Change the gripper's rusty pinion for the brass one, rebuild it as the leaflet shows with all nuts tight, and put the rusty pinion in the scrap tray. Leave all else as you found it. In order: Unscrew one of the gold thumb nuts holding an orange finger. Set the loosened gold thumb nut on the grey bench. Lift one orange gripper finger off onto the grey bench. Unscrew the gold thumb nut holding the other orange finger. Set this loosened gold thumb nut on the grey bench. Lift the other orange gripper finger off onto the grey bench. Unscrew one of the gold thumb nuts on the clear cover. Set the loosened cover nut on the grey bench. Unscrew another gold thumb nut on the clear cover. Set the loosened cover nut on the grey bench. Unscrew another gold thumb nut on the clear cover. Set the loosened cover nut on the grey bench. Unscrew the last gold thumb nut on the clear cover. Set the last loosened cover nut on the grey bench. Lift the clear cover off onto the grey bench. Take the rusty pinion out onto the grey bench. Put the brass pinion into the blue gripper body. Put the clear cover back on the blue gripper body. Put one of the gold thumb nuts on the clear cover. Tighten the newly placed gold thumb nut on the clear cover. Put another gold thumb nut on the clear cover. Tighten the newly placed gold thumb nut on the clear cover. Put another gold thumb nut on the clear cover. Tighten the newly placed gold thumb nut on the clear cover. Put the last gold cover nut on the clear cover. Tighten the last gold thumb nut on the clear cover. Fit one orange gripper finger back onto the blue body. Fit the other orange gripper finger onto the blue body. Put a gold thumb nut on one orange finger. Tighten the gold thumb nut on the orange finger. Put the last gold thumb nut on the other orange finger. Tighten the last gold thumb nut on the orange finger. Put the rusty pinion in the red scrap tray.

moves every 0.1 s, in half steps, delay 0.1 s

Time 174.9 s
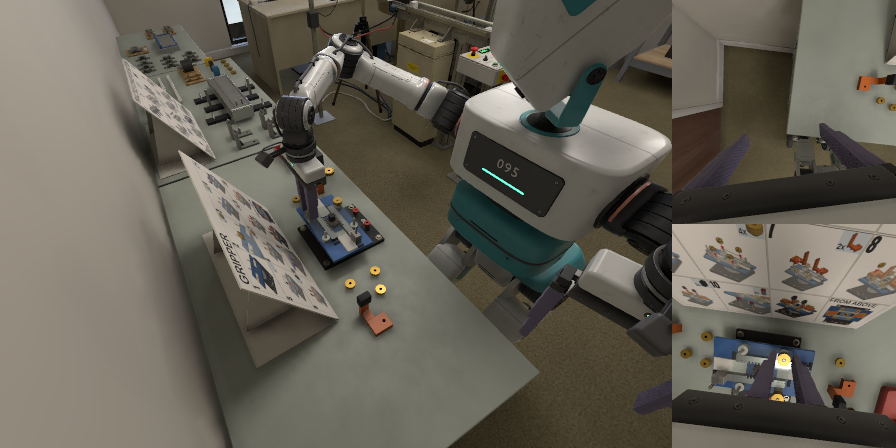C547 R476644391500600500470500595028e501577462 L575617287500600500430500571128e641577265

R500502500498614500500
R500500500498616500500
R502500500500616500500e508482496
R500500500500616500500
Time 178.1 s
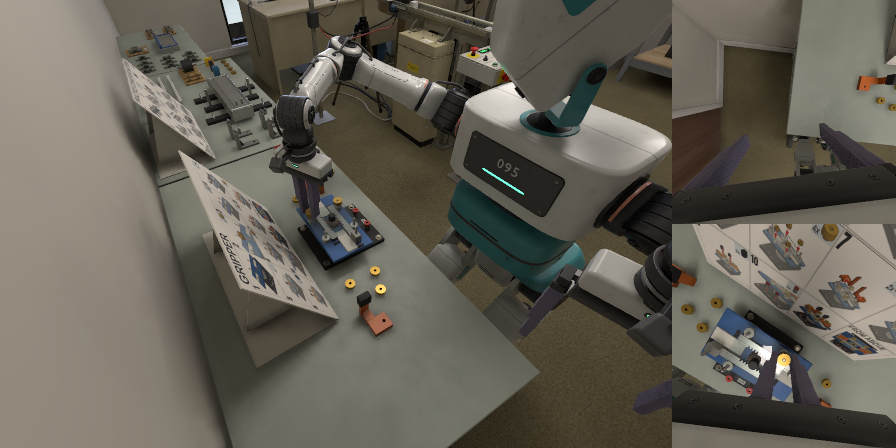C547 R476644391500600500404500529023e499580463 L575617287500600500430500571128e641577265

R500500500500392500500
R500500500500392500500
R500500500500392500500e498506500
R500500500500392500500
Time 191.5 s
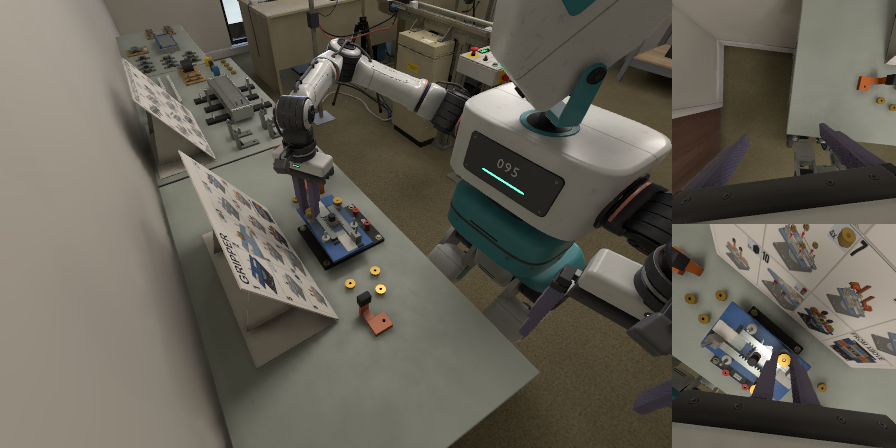C547 R476644391500600500404500528021e499580463 L575617287500600500430500571128e641577265

R500500500500392500500e498508500
R500500500500392500500
R500500500500392502500
R500500500500392500500e498508502
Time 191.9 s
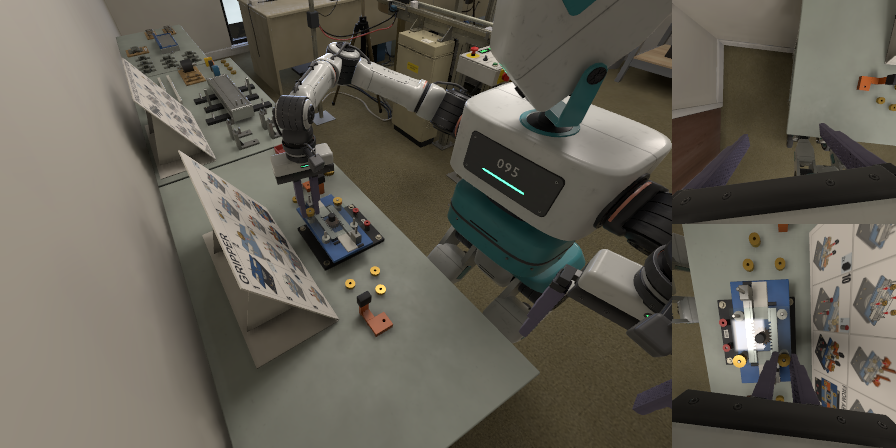C547 R476644391500600500414500449021e498583463 L575617287500600500430500571128e641577265

R500500500500392500500
R500500500500392500500
R500500500500392500500e498506500
R500500500500392500500
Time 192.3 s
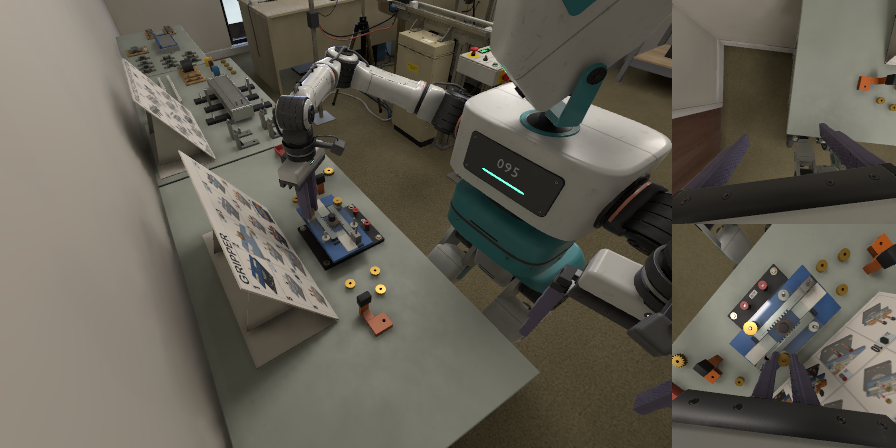C547 R476644391500600500479500402021e498585463 L575617287500600500430500571128e641577265

R500500500500392500500
R500500500500392500500e498508500
R500500500500392500500
R500500500500416500510
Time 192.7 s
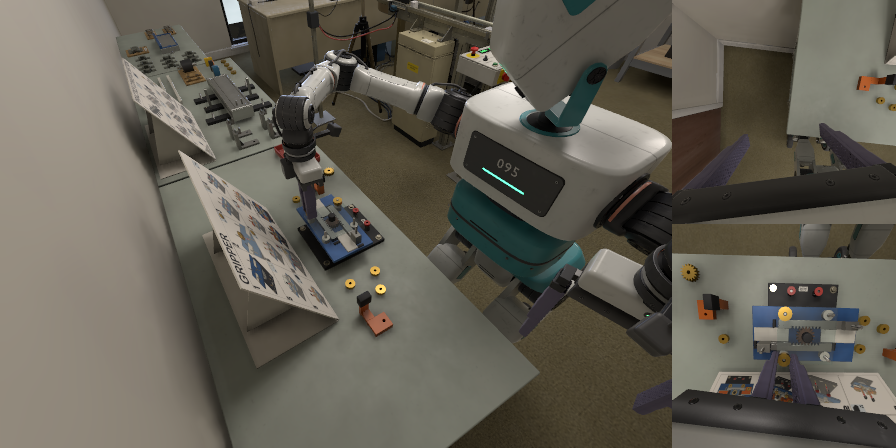C547 R476644391500600500557500418021e497587462 L575617287500600500430500571128e641577265

R500500500500460500507
hold
hold
R500500500500526500500
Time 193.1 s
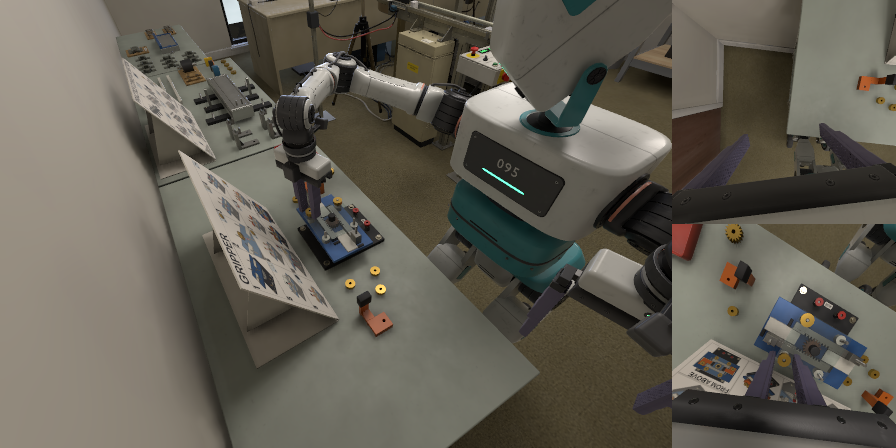C547 R476644391500600500577500437028e497587462 L575617287500600500430500571128e641577265

R500500500500574500500e504488502
R500500500500606500500
R500500500500616500500
R500500500500618500500e504490502
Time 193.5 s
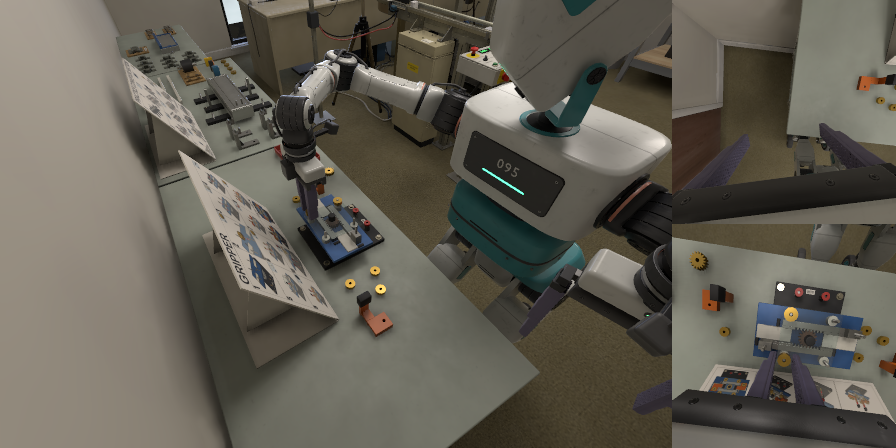C547 R476644391500600500530500405028e498586462 L575617287500600500430500571128e641577265

R500500500500618500500
R500500500500616500500
R500500500500616500500e504488502
R500500500500616500500
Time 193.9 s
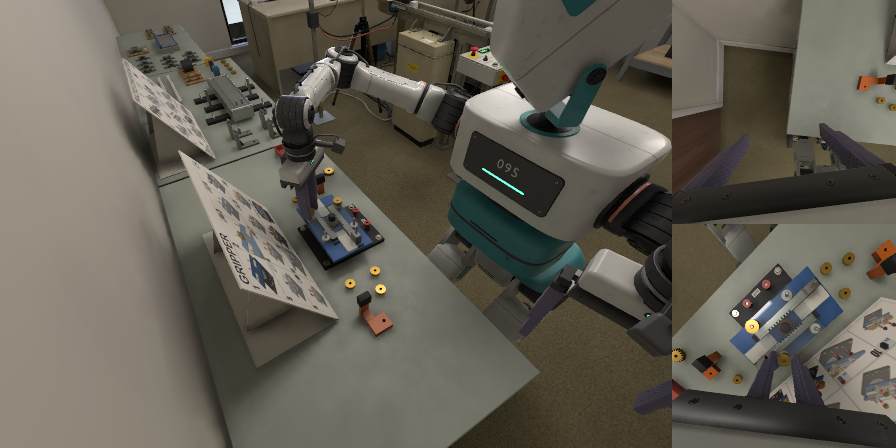C547 R476644391500600500436500423028e498583463 L575617287500600500430500571128e641577265

R500500500500616500500
R500500500500618500500e504486498
R500500500500618500500
R502500500500616500500
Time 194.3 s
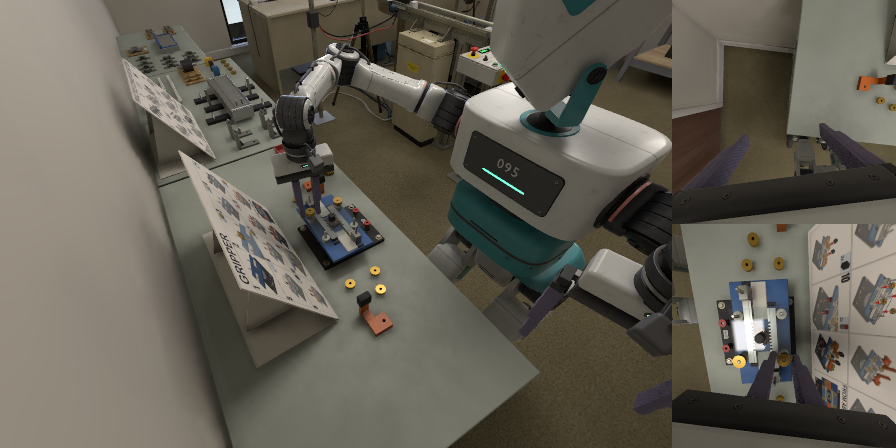C547 R476644391500600500400500491028e499581463 L575617287500600500430500571128e641577265

R500502500500616500500e504488498
R500500500500618500500
R500498500500618500500e506484498
R500500500500616500500
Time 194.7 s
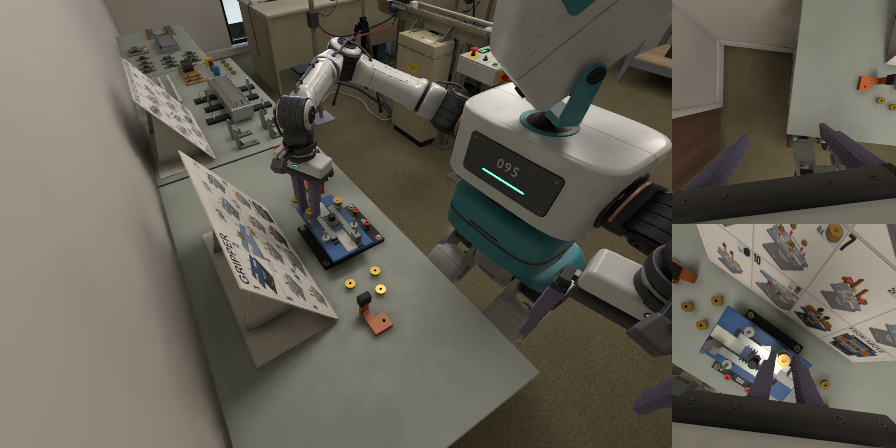C547 R476644391500600500430500571028e500578462 L575617287500600500430500571128e641577265

R500500500500616500500e506484498
R500500500498616500500
R500500500498616500500
R500500500500618500500e506484498
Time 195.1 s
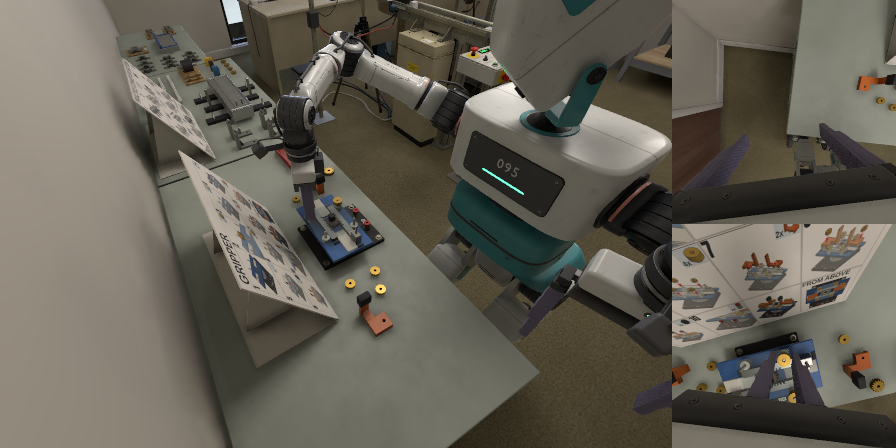C547 R476644391499600500510500599028e501576462 L575617287500600500430500571128e641577265

R500500500500618500500
R500500500498616500500e508482496
R500500500498616500500
R500500500500590500500
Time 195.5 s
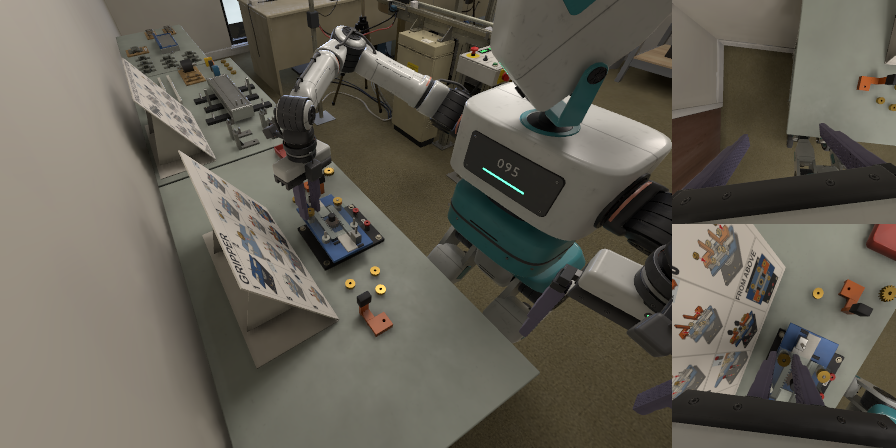C547 R476644391500600500584500555028e503572461 L575617287500600500430500571128e641577265

R500500500500544500500
hold
hold
R500500500500498500472
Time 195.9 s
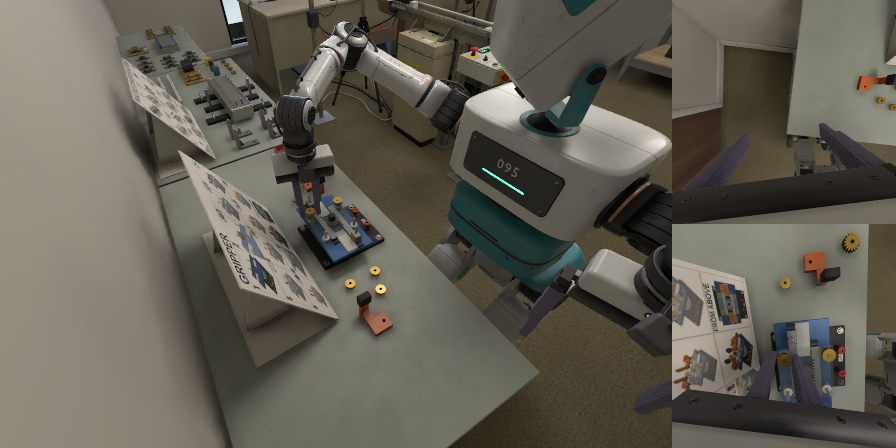C547 R476644391500600500596500527028e503571461 L575617287500600500430500571128e641577265

hold
hold
hold
R500500500500492500500
